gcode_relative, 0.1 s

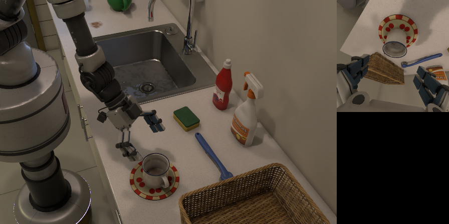R 357 -403 1071, 40 -49 -77, 78 63 0, 120. Camera 128 -1029 1879, 30 64 -71, 92 -38 4

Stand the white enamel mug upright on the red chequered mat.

G91 G1 X-0.6 Y0.7 Z6.2 A0.4 B0.0 C0.0 S120.0
